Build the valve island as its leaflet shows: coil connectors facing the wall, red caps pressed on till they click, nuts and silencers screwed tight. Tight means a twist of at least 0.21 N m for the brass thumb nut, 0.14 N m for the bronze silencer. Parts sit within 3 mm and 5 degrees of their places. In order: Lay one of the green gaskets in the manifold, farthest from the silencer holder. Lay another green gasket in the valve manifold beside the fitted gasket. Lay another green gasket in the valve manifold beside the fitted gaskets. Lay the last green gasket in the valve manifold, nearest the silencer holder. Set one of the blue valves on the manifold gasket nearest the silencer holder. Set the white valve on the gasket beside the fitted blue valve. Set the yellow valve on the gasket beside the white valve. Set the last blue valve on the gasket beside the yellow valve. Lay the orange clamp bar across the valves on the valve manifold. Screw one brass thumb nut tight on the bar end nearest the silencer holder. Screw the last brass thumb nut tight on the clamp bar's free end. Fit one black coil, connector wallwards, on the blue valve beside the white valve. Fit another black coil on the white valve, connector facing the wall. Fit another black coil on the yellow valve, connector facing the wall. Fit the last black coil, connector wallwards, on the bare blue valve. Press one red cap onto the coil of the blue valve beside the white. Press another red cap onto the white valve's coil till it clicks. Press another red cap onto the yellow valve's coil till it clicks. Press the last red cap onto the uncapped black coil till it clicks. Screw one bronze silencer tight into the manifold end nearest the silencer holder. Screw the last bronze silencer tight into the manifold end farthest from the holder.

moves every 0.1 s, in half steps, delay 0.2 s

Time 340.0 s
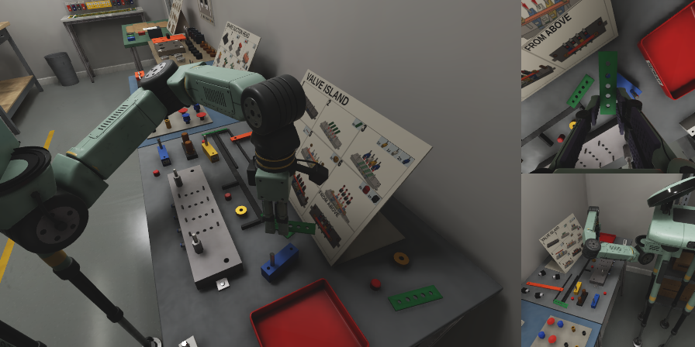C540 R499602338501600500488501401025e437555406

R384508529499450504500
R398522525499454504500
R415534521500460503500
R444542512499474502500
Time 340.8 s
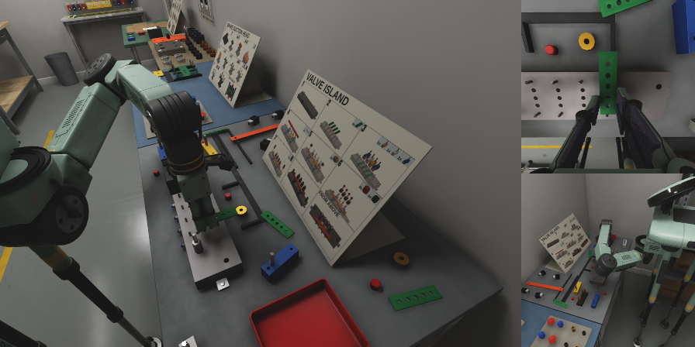C540 R465611347500600500540500408025e406556415

hold
R500496500
R496492499
R481488491
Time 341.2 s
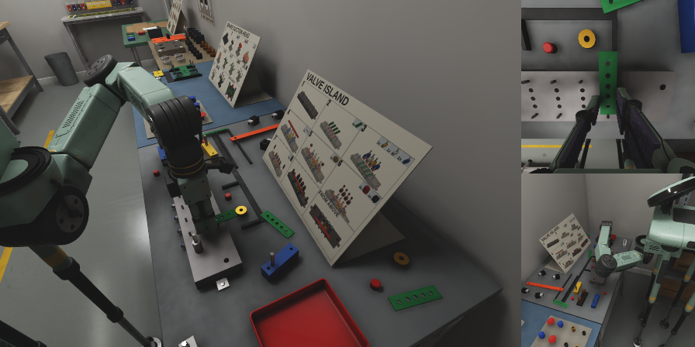C540 R464611347500600500539500408025e406556415

R466488484e489500501
R465502485
R475518489
R488516495
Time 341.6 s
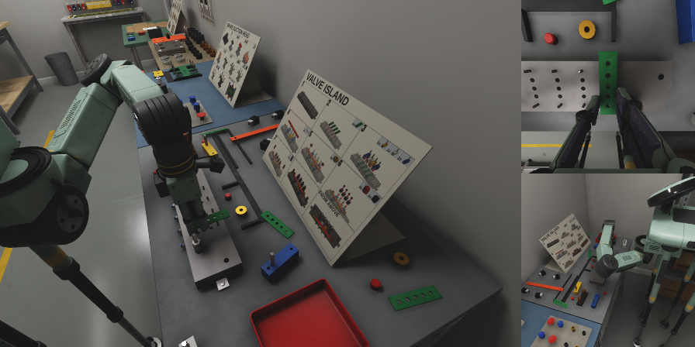C540 R458610344500600500539500408025e403556415

R496504499499500502500
R500500500
hold
hold
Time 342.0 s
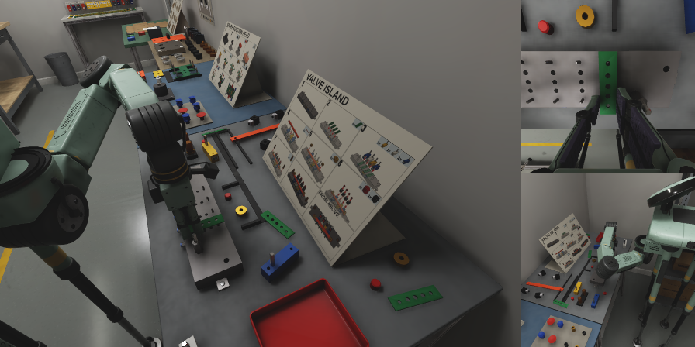C540 R457612344500600500539500408025e403556416

R500502500
R502504501
R502510501
R500514500
R500516500
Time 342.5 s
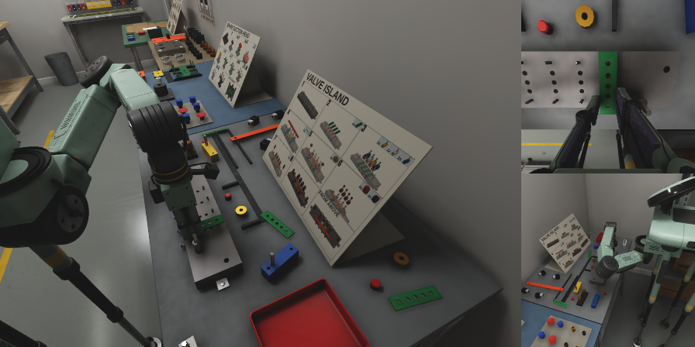C540 R458612344500600500539500408025e403557416

R500516500
R502512501
R502506501
hold
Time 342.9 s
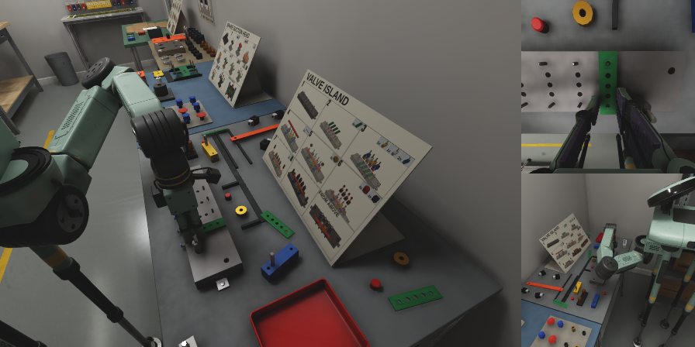C540 R458616344499600500539500408025e404558416

hold
hold
R503502500502500501510
R503502500502500501507
R500502500500500500500
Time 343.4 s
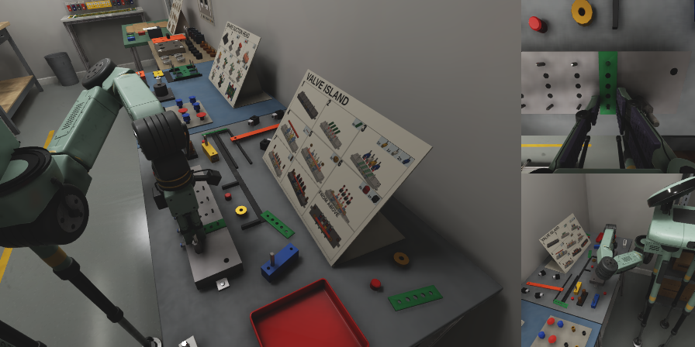C540 R458616344499600500539500408026e404558416

hold
hold
hold
R498490499
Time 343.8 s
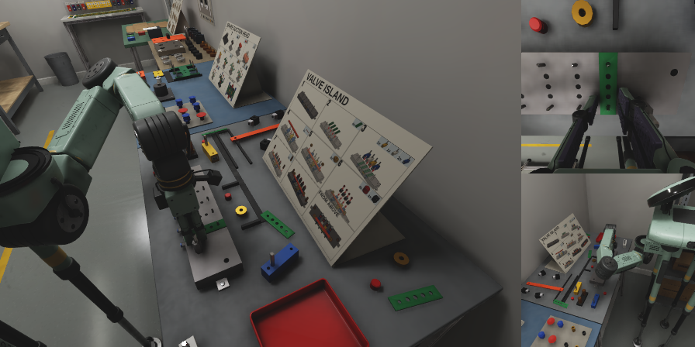C540 R458616344500600500539500408033e404558416

R497476497
R498452499
R504432498500502500509
R516410490
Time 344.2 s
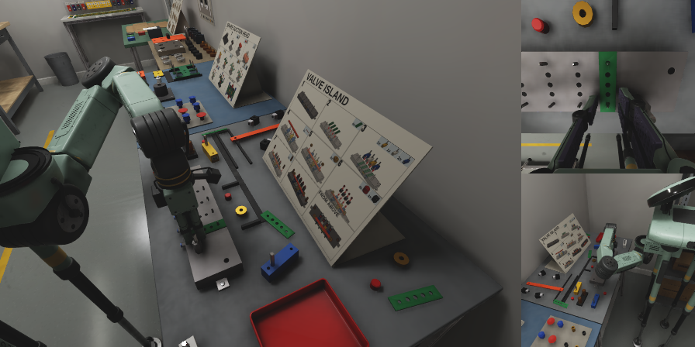C540 R458613344499600500539500408033e403555415

R528394480500504500500
R550402464
R570422450500504500500e601460461
R587452438500506500500e626480456
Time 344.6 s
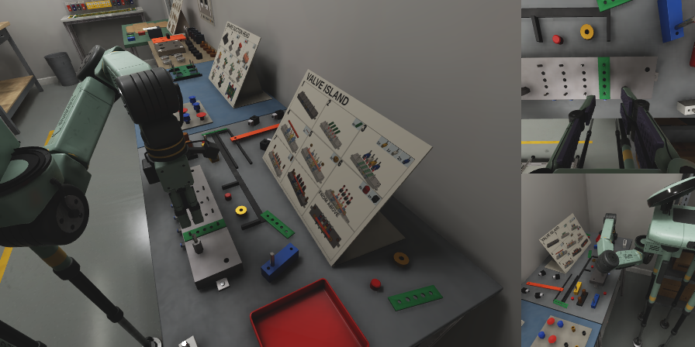C540 R464590340500600500537500407042e410545410

R600476431500506500500e638500451
R609492433500504500500e634510444
R611500440500504500500e612506439
R617502448501504498500e594498436
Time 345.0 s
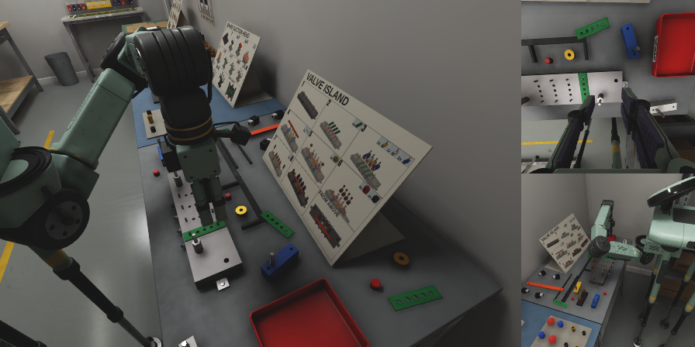C540 R481583328499600500534500406042e437543400

R619502455500504497500
R621502462500504497500
R620502469500506497500
R623502475
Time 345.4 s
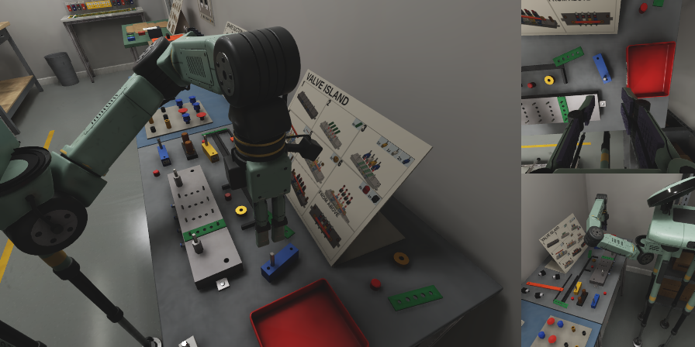C540 R506583318498600500531501405042e456543386

R626506480500504497500
R625512482500504497500
R625522482501504496500
R622536482501504496500
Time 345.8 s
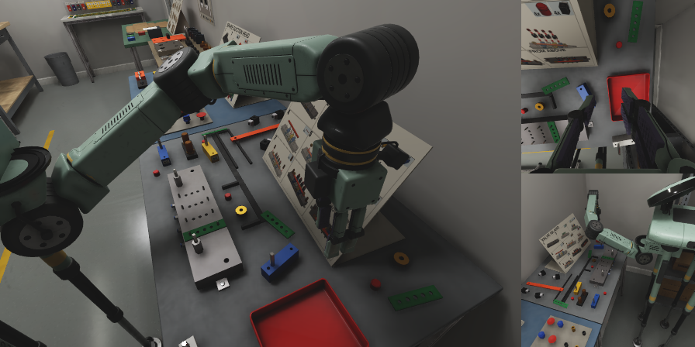C540 R535584312498600500528500404042e470546369

R612552484501506496500
R603572486
R584588489501504496500
R560596492501504496500
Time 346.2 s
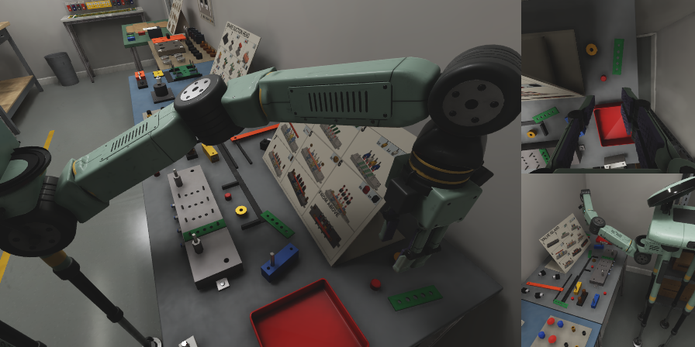C540 R559594309498600500525500403042e482555349

R539598495503504497500
R520580499
R510558498500502497500
R504530501
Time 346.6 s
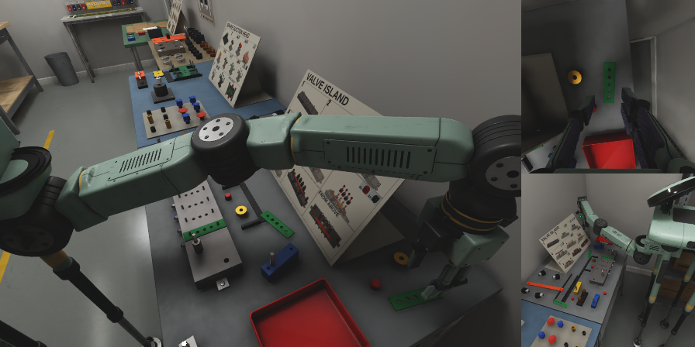C540 R567612308498600500522501403042e486565341

hold
hold
R500500500
R500504500
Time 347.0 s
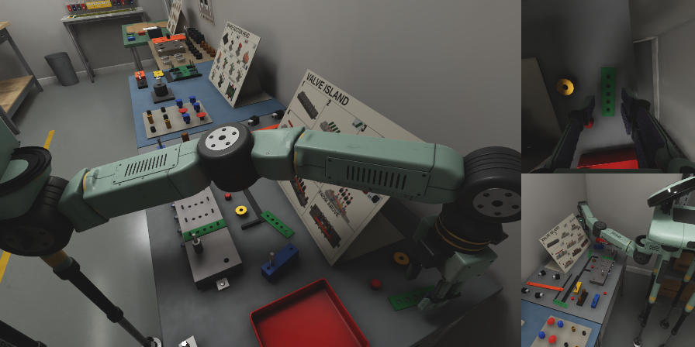C540 R568617308499600500522500402042e486567343

R500522500
R500542500
R502538501
R502524501
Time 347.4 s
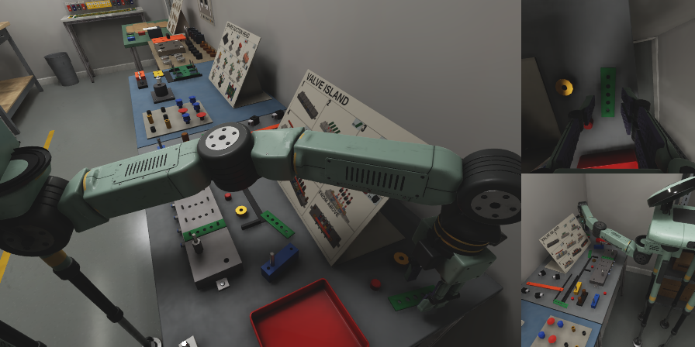C540 R568620307500600500522500402042e486569344

hold
hold
hold
R498504499500500500481
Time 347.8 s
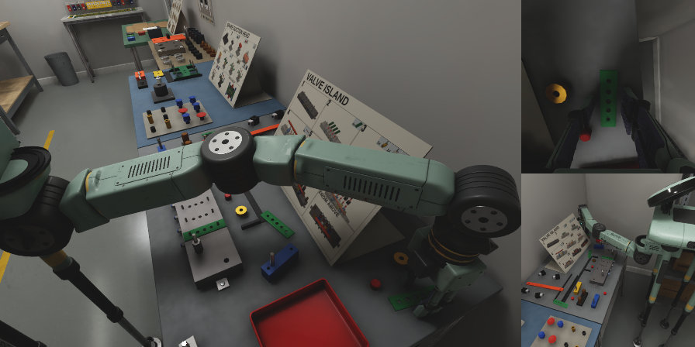C540 R568624308500600500522500402042e486570345

hold
hold
hold
R501504498
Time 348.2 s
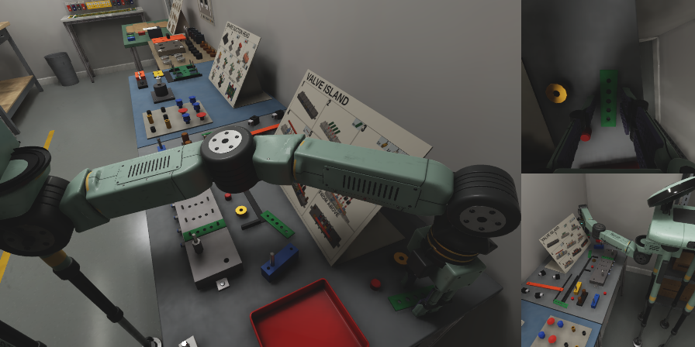C540 R568624308500600500522500402031e486570345

hold
hold
R501504498500500500496
hold
hold
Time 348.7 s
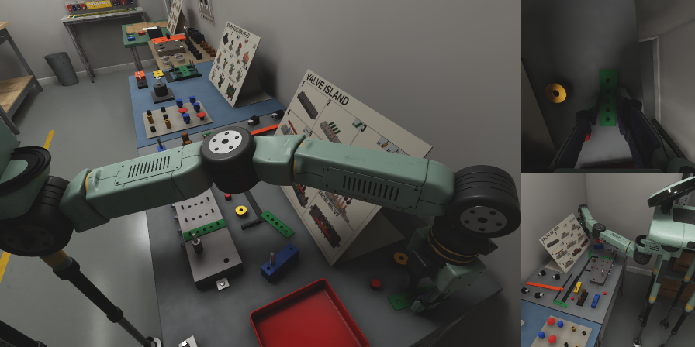C540 R568624308500600500522500402026e486570345

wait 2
R498474499
R495442496
R484412491500498500500
R467404487500496500500
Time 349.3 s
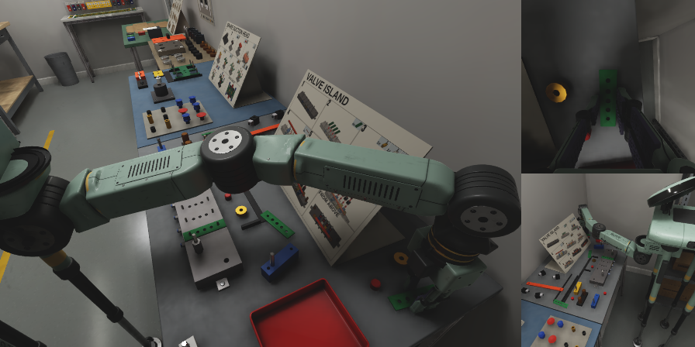C540 R568621307500600500522500402025e486567344

R440422477500494500500
R413454472
R393480486500496503500
R389494509500494503500e457470592
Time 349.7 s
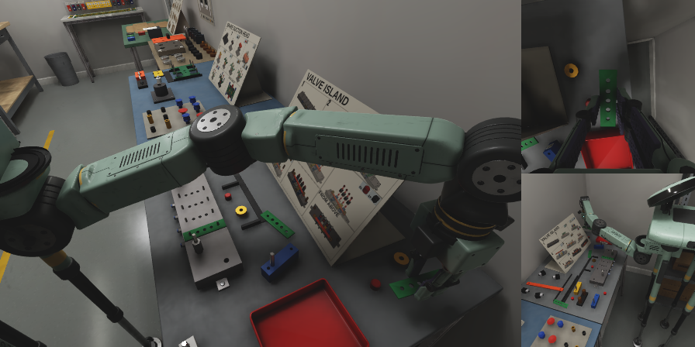C540 R556603302501600500525500403025e481558353

R387500532
R394500545499496504500
R396500555499494504500
R398500562499494504500
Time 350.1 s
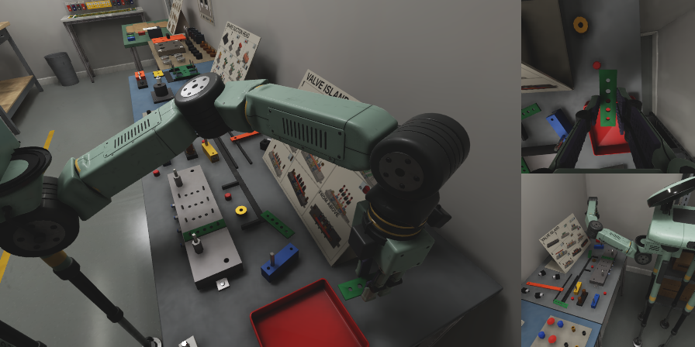C540 R535602306502600501527500404025e471552373

R401500565497496503500
R404502567500496503500
R404502567500494503500
R405500566500494503500
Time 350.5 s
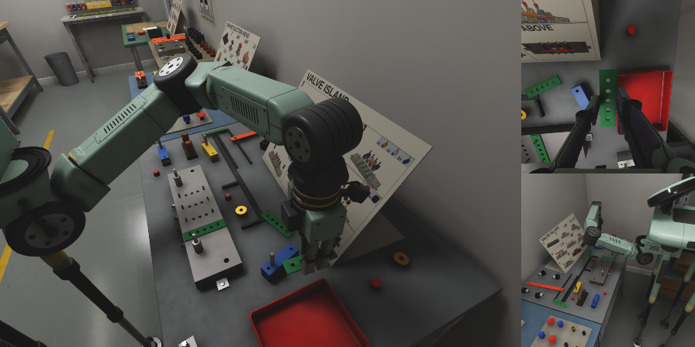C540 R511602321501600500532500405025e454549392

R404500567500496503500e408508566
R404500567500496503500e405514560
R405500566500496503500e399518555
R405500566500496503500e393522550
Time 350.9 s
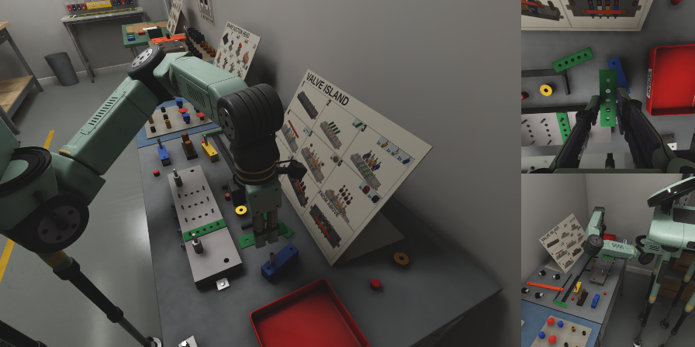C540 R492602333501600500534500406025e434550406

R404504567500494503500
R405508566
R416520559500496503500
R430534550499496502500
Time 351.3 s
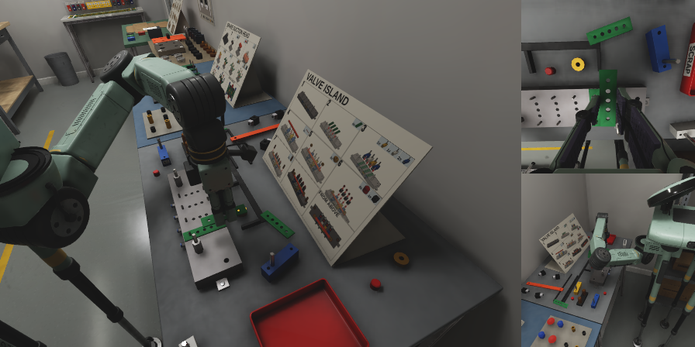C540 R472602348501600501538500408025e409556415

R454542531
R476542516
R493526505
hold
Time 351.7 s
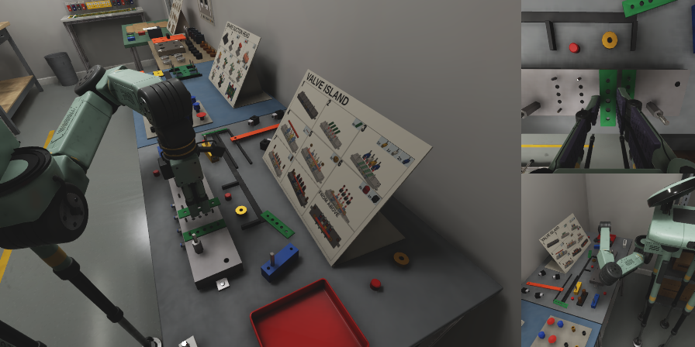C540 R459610356500600500540500408025e394564418

hold
hold
R502502501
R500504503
R499510502
